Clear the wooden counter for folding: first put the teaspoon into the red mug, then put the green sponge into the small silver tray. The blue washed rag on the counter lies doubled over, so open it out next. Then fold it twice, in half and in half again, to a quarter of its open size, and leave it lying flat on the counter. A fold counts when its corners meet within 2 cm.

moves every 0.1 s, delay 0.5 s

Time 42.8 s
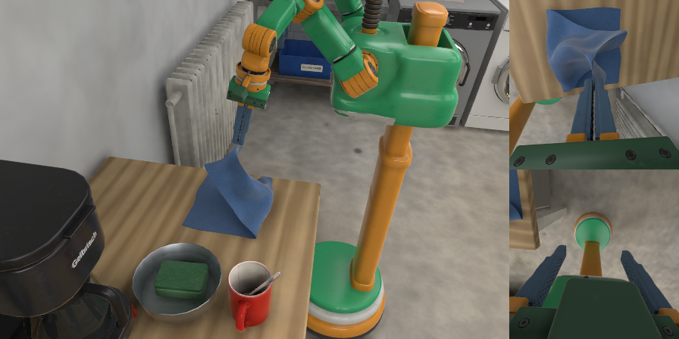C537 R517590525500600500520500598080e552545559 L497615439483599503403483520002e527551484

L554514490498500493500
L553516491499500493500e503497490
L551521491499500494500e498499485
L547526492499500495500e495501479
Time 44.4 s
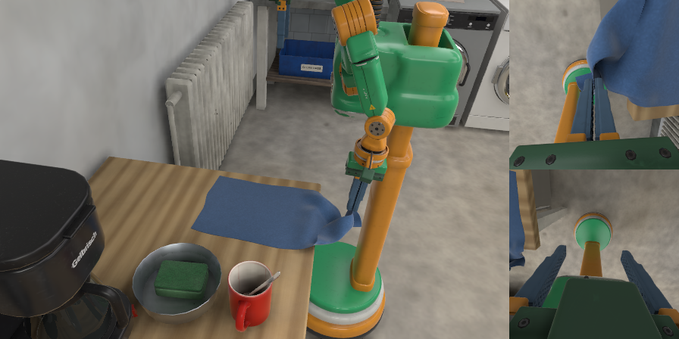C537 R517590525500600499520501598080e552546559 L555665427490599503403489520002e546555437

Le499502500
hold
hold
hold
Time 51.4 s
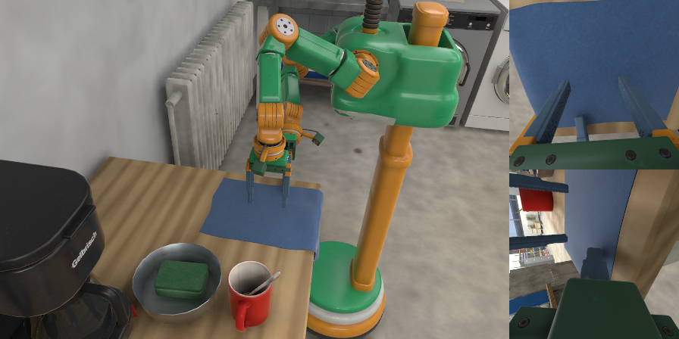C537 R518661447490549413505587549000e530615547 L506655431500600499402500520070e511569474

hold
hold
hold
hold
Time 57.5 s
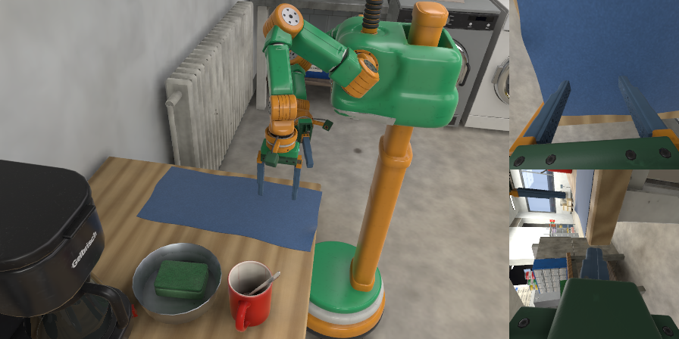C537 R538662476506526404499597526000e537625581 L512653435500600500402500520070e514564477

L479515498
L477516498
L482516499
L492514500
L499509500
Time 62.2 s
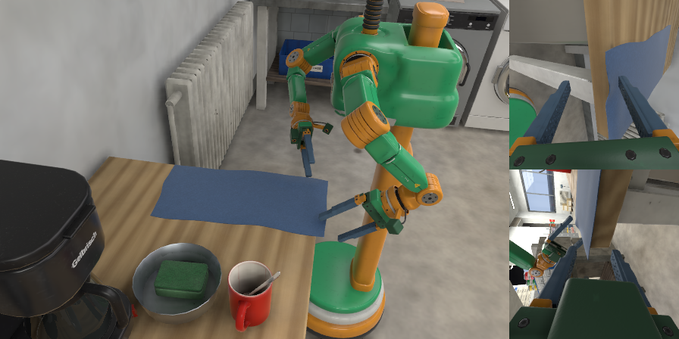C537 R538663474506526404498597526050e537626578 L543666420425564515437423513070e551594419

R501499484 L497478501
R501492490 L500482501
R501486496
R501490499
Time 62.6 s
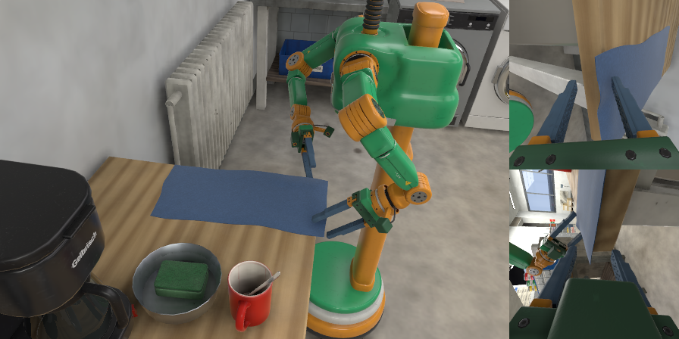C537 R538663467506526404498597526050e536628571 L535666421425564515437423513050e548588420

hold
R500499501
hold
R501500501500500500460 L501500501500500500460
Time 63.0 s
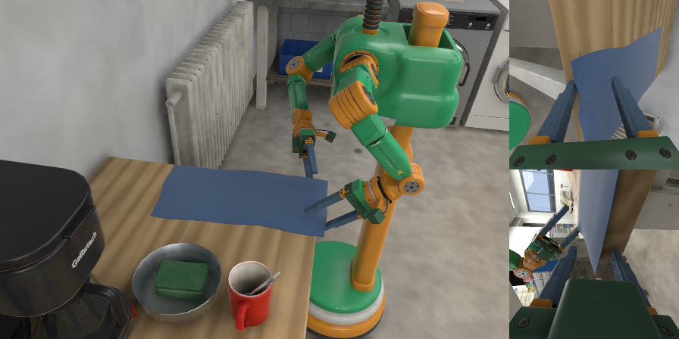C537 R538661461506526404498597526050e536628567 L533659421425565515437424513050e545584422

R501500501500500500460 L501500501500500500460
R501500501500500500460 L501500501500500500460
R501500501500500500472 L501499501500500500478
hold
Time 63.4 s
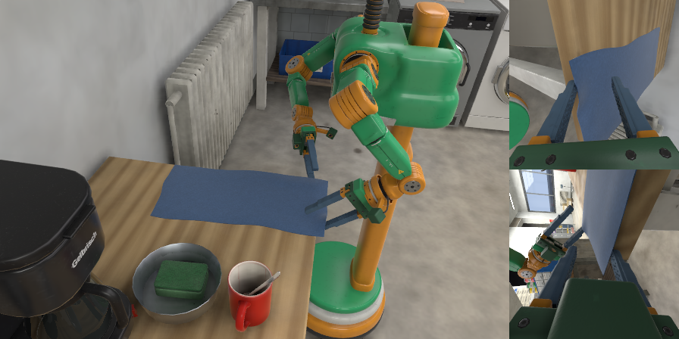C537 R538659461506526404498597526050e536628567 L533659421425564515437423513050e545584422

hold
hold
hold
R501498499500501493500 L500498499499500497500
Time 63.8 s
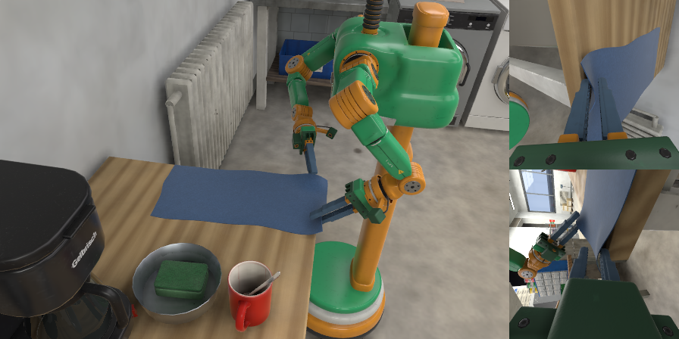C537 R538659461506526404498597526002e536628567 L533659421425564515437423513002e545584422

R501497498500502485500 L500496498498500493500
R501495498500502482500 L500493498498500492500
R501493498500502482500 L500491499498500492500
R502490498501502482500 L501488499498500491500
R502488498501503482500 L501487499499500491500
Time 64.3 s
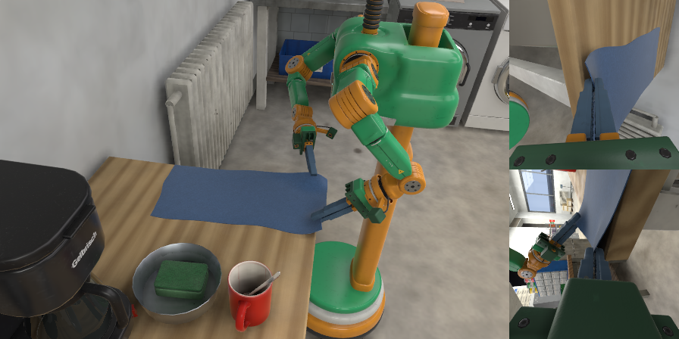C537 R538659460506526404503597526002e535628567 L533659421426566515435425513002e544583422

R502486498500503482500 L500485499499500492500
R502485498500502482500 L500483500498500492500
R501483499500502482500 L500482500498501492500
R501482500500503482500 L501482499499501492500
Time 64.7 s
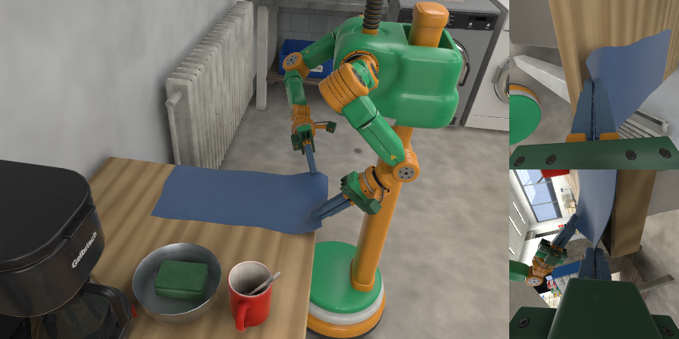C537 R538656459510524404529592526002e532624565 L533655420436576512426435515002e538575427

R501481500500503482500 L501480499499500493500
R502481500500502482500 L501479500499500493500
R502480500499502482500 L501479500499500493500
R501478500499503483500 L500478500499500494500
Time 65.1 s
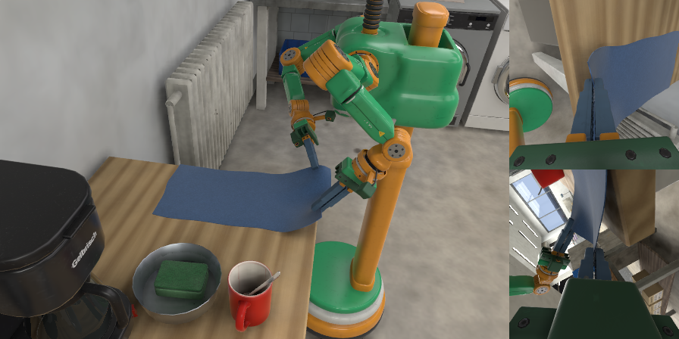C537 R538649458513522403554580525002e530619564 L533648419446584510418446517002e531568435

R498473501500503483500 L498472501499500495500
R495467502499503482500 L495466502499500496500
R492461503498503482500 L490462503499500497500
R488459504498503482500 L487460504500500497500
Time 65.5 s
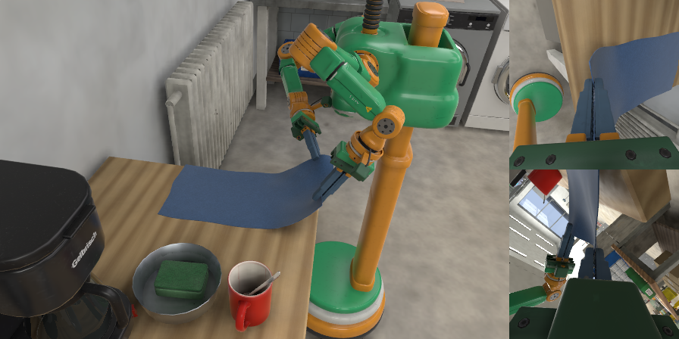C537 R538640458514518403577560522002e528615565 L532638418458590508411457518002e525564444

R485464504498504483500 L484463504e500489520
R484470504498505483500 L482469504500501499500e503488518
R482480504497506483500 L481480504e503492516
R479489505496506483500 L480488505e502495513
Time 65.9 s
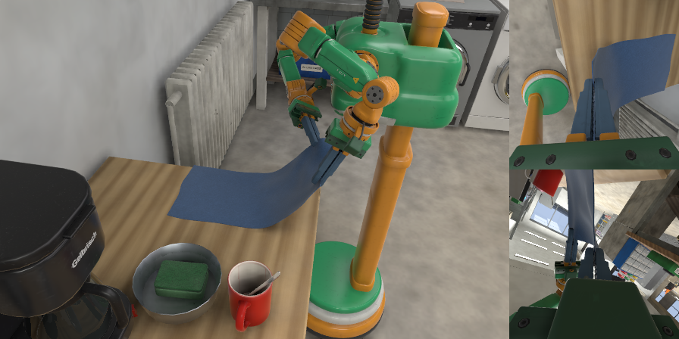C537 R534625458514514402591537518002e525606567 L529623419465593506409464518002e521560455

R476494506496507484500 L477492506e499499512
R474495506497508484500 L474494506e495503511
R471497506497508484500 L471495506
R471498506497507485500 L471496506
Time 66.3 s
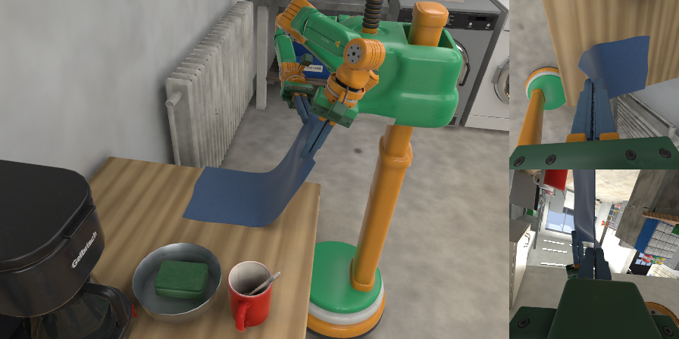C537 R527614460510507401599512511002e524592568 L521612421467594506408467519002e521556464

R482499505498505491500 L483498504
hold
L502499501
hold
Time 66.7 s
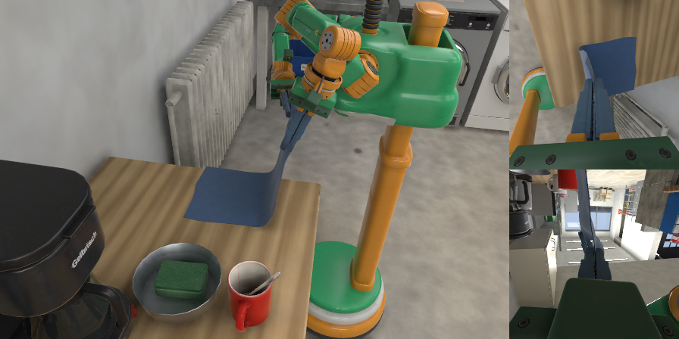C537 R516612462502502400600491501002e524591569 L510609423468594506408467519002e519557469

hold
hold
hold
hold
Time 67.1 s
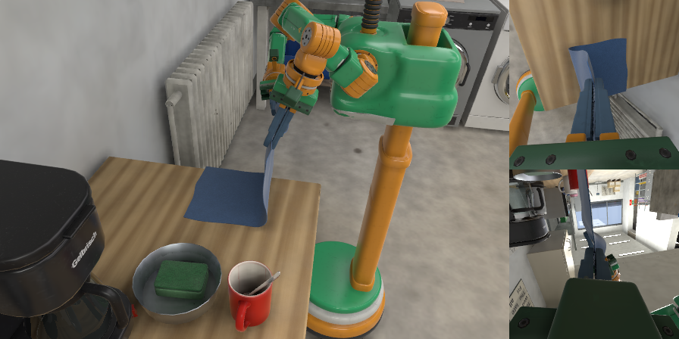C537 R511612463497500400598483497002e524592569 L506609424466594507408466519002e519558470

hold
hold
hold
L501500501
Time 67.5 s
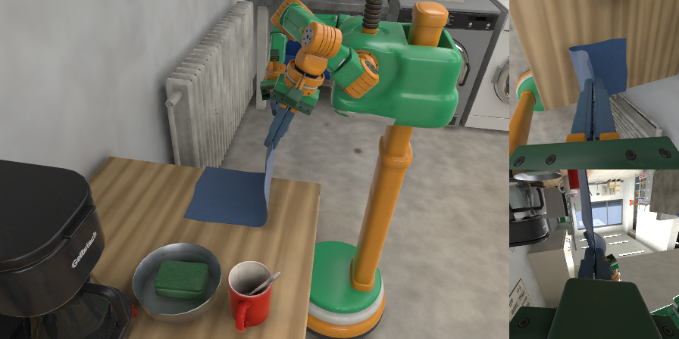C537 R511612463497500400598483497002e524592569 L505609424467594507408466519002e518558470

hold
hold
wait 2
R489513503500506495500 L492510503500499499500
R476527505499512490500 L482521505499499497500
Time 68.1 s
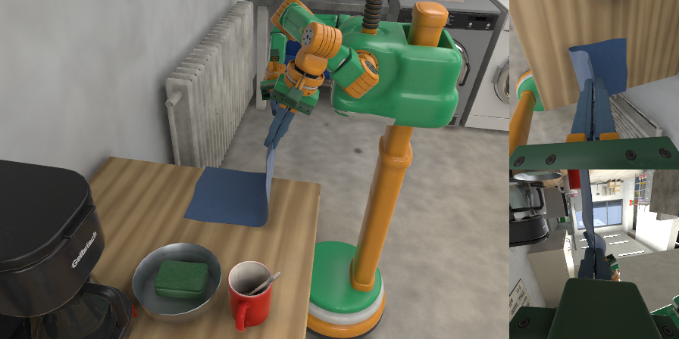C537 R511612463497500400598483497002e524592569 L505609424466594507408466519002e518558470

R471533507499515488500e503533501 L477525505499500496500
R473533507500515487500 L477524505499500496500
R476531506500515488500 L479523505499500497500
R477529506500515488500 L480523505498500497500
R478527506500514488500 L480522505499500497500
R478526506499514487500 L479523506499500498500
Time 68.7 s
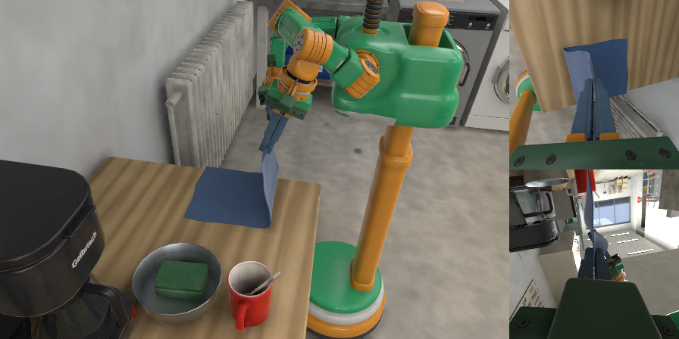C537 R505619464487499401596474487002e524602570 L500615425470595506407469519002e514563473

R479523505499514486500 L479522505499500498500
R481522505499513486500 L479522505499500498500
R482522505498512485500 L479521505499500499500
R483520504496511485500 L479521505499500499500
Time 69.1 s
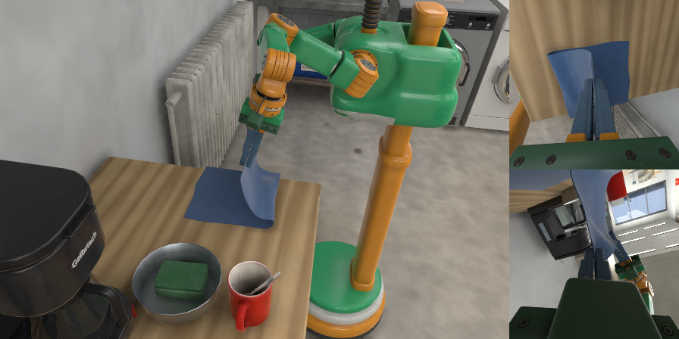C537 R493634467463504407582455466002e527612568 L489627427477597505405477519002e510571475

R484518504496510484500 L479521505
R486517504495509484500 L480520505500500500500
R487515504494508485500 L481519505
R488513504494508485500 L483518504
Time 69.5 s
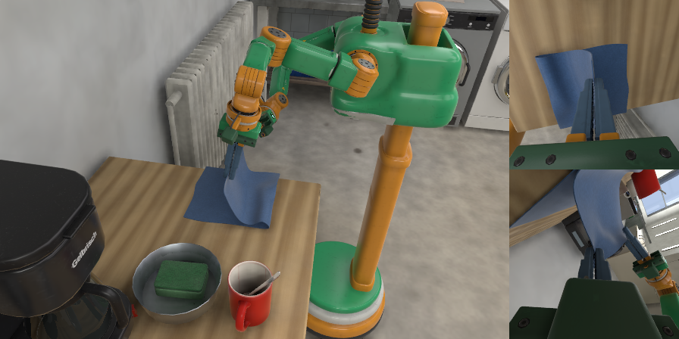C537 R484644469448511415563438453002e528616564 L480637429481598503404481520002e508578476

R490512504493508484500 L485517504
R491509503492508485500e502502491 L488516504
R492508503491508485500 L490516503
R493506502491508485500 L490515503
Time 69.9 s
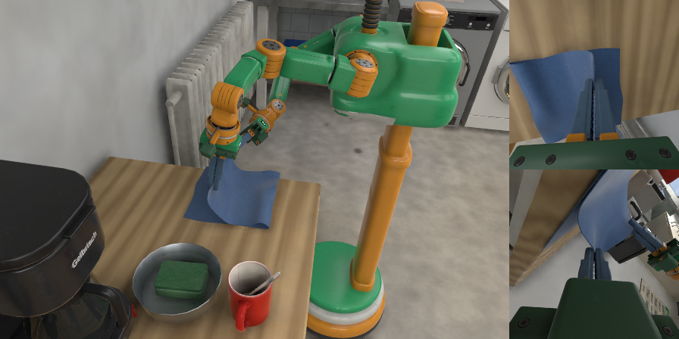C537 R477651470441517421543424452002e531620560 L472645431483599503403483520002e506585474

R494505502491508486500 L492513502
R496504502492507487500 L495511502
R498502502495504492500 L497507502
hold
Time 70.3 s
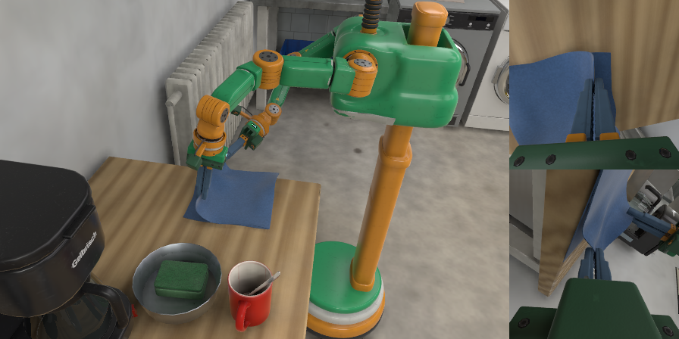C537 R472656471436522426515410459002e532622557 L465654432483598504404483520002e506590471

hold
hold
hold
R502499501499500500500
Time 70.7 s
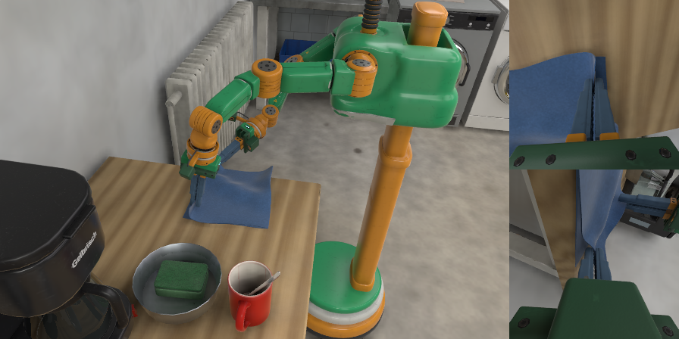C537 R470658471434526430496405469002e533623555 L462659433483598503404482520002e506593469

R502498501 L503499501
R502498502
hold
R502499501 L502499501
hold
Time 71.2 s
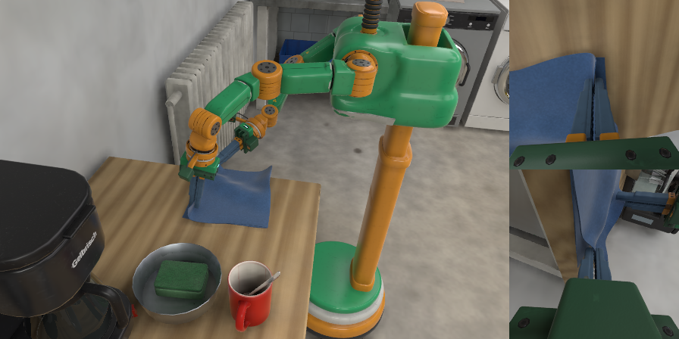C537 R469659472434526430495405469002e533623555 L461659433482598503404482520002e506593469

hold
hold
hold
R502499502 L503500504
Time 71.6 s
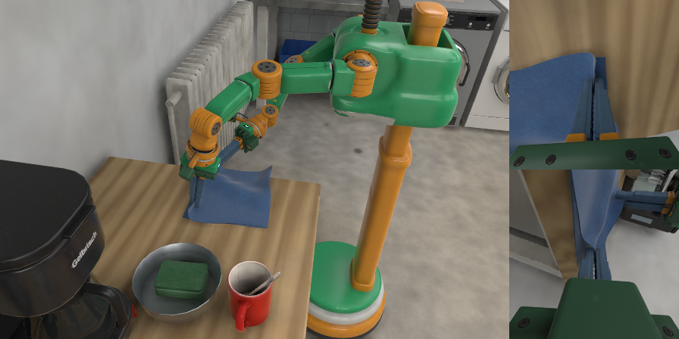C537 R470658472434526430495405470002e533623556 L462659433482598503404482520002e505593470

R502499503 L504500507
R502499503
L503499503500500499500
L502500501
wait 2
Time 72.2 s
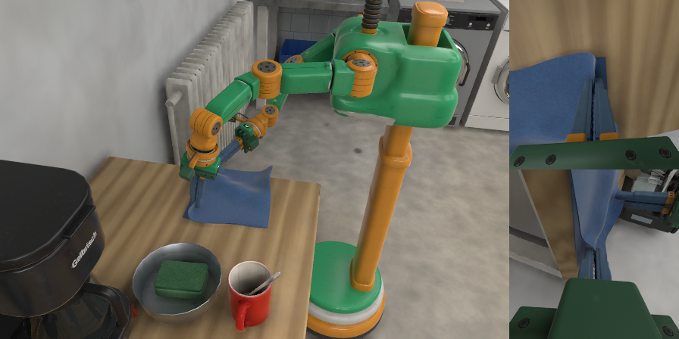C537 R470658472434526430495405470002e533623556 L462659434482598503404482520002e505593472

hold
R502496501500500500520 L502499502500500500538
R502493501
R501493501
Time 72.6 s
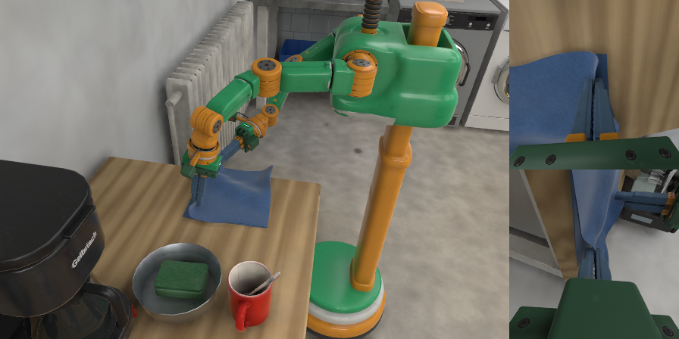C537 R470658472434526430495405470002e533623556 L462659435483599503404483520002e505593471

R503494503 L501497500
R510495510 L501485500
R518494519 L503473502
R525492527 L510470506499500499500
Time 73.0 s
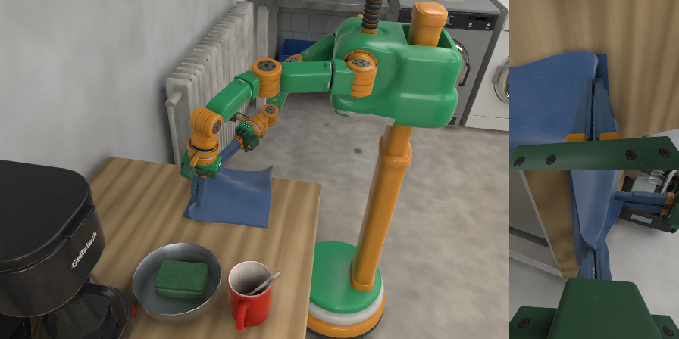C537 R470657472434526430495405470013e532622557 L462659435483599503403483520017e505593472

R529490531 L518476511499500497500
R533491536e505494539 L529490516499500494500
R535494539e510495541 L538504520498500491500
R535496539 L541511522498500490500
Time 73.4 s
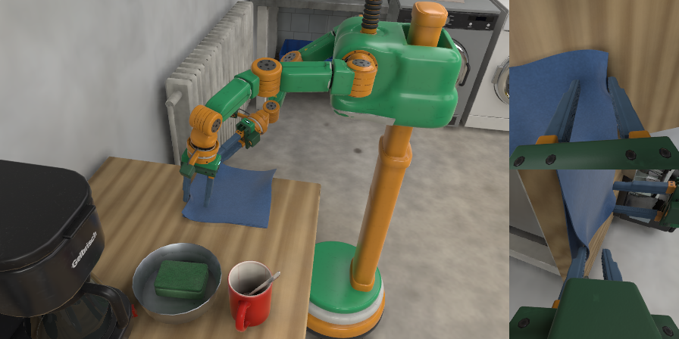C537 R472655475434526430495405469022e530620563 L462655434483599504403483520040e506589472

R535497540 L539511522499500490500
R536497541 L526507514499500493500
R534496537
R521497521
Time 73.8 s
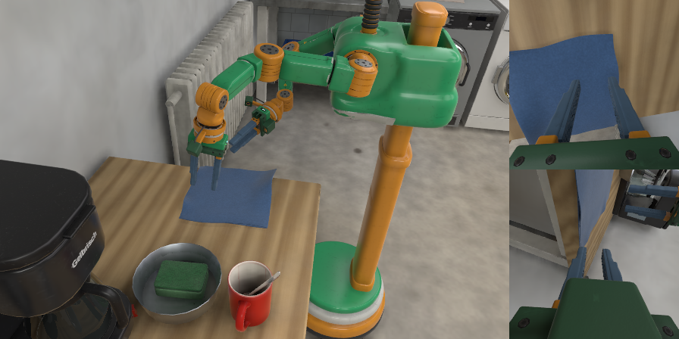C537 R487652492434526430495405469022e533618581 L474648441490600501402490520040e507586483

R508500507
hold
hold
L502500501
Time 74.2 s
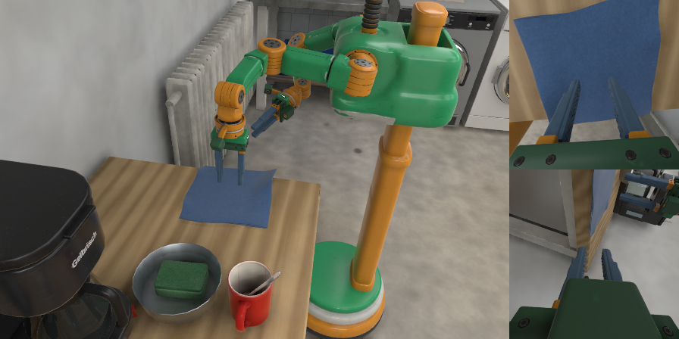C537 R502650509434526430495405470022e544617599 L484651446499600499402499520040e509588491

hold
hold
R501501500
hold
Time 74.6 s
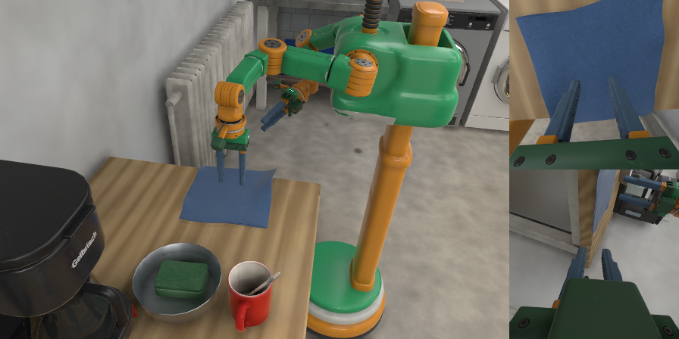C537 R504650511434526430495405470022e547617601 L484652446500600499402500520040e509588491

hold
hold
L501515501500500500530
L501529503
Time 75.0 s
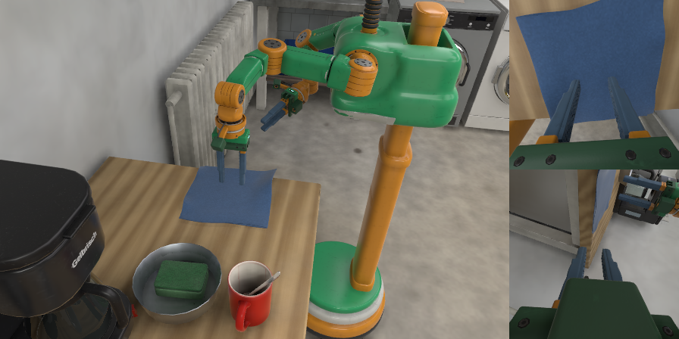C537 R504650511434526430495405470022e547617601 L484652446499600499402500520040e509588491

L501526502
L501516501
L501508500
hold
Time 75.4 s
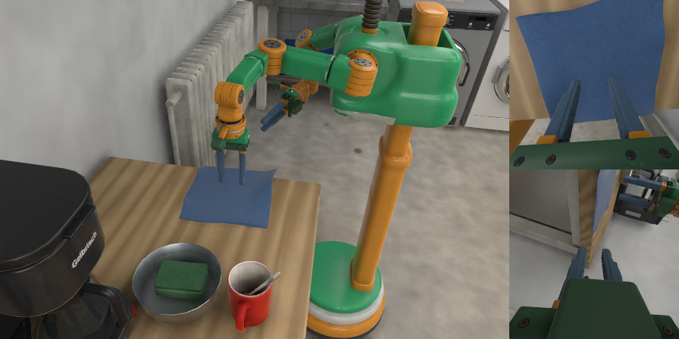C537 R504650511434526430495405470022e547617601 L484656447500600499402500520053e509589491

hold
hold
hold
hold
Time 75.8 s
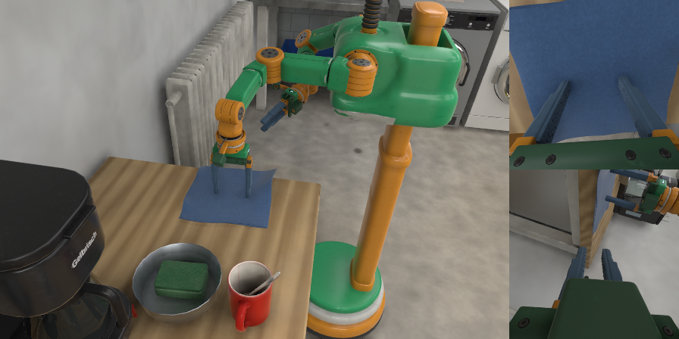C537 R504650511434526430495405470022e547617601 L484662447500600499402500520070e508593491

L504501495500492500500
L507501490500484500500
L509502488500481500500
L510502487500481500500
L510502488500481500500
L509502489500481500500
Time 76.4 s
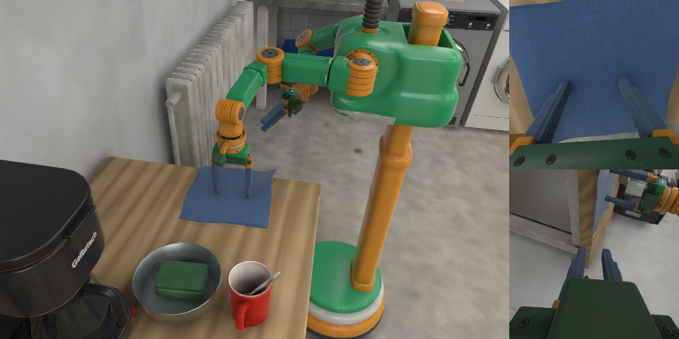C537 R504650511434526430495405470022e547617601 L484662446500600499401500515070e508593491

L509502491500481500500
L509502492500481500500
L509502493500481500500
L509503494499481500500
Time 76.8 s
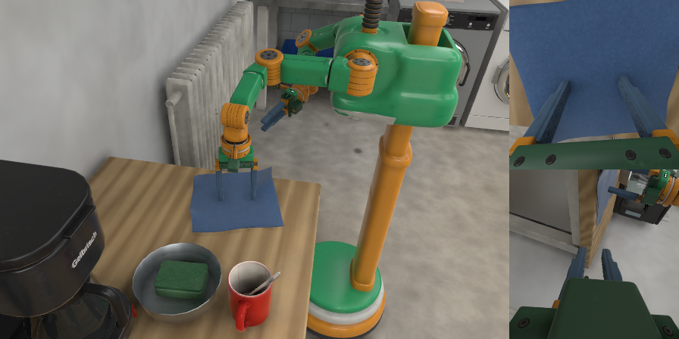C537 R504650511434526430495405470022e547617601 L488662441500600500401500484070e507594487

L510503495499481500500
L510503496500481500500
L509503496500481500500
L509503497500481500500
